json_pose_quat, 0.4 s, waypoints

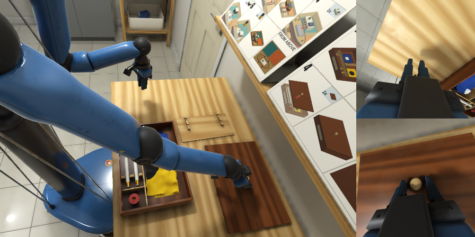R 732 -248 831, 65 2 -76, 3 -100 0, 51. L 328 260 896, 0 0 -100, 48 -88 0, 18. Base. Camera 295 -492 1619, 20 58 -79, 98 -16 13
{"right": {"position": [0.732, -0.248, 0.831], "rotation": [0.005, -0.939, -0.015, -0.344], "gripper": 0.051}, "left": {"position": [0.328, 0.260, 0.896], "rotation": [0.001, -0.969, -0.248, 0.001], "gripper": 0.018}, "base": [0.000, 0.000, 0.000]}

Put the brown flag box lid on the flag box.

{"right": {"position": [0.733, -0.248, 0.832], "gripper": 0.000}}
